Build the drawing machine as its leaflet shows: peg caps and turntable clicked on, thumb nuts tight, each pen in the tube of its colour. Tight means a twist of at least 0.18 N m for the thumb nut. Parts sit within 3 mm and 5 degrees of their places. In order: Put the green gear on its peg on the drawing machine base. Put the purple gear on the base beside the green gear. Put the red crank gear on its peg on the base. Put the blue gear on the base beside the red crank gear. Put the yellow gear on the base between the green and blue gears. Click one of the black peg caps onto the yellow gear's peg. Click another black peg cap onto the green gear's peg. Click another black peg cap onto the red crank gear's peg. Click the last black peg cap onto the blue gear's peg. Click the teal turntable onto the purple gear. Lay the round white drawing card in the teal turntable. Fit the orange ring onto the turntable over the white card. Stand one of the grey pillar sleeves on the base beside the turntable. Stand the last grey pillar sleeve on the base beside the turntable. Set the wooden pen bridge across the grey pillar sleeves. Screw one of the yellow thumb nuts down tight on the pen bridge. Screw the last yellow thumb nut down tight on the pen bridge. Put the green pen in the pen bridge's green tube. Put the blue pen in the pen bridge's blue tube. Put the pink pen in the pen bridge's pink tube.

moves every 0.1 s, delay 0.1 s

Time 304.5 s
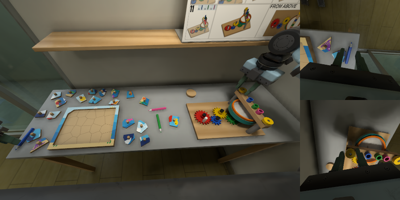C551 R606591336500600500569500427035e633547264 L363613285500600499401500511035e353540211 E497552

R500500500500447500500
R500500500500450500500e501496499
R500500500500469500500
R500500500500489501500
hold
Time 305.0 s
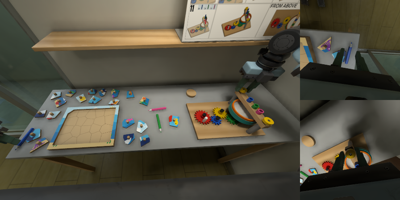C551 R606591336500600501599500487035e633546264 L363612285500600499401500511035e353540211 E497552

hold
R500500500500500500465
R501500500501504500500
R500500500501523500500
R500500500500542500500
